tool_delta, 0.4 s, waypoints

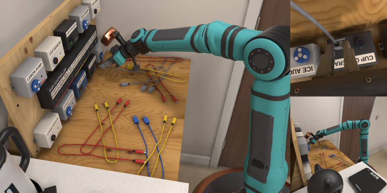R -190 680 1028, -78 60 14, -18 0 -98, 16. Camera 738, -1 65 76, 100 1 0

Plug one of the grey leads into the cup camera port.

R499500502500500500484
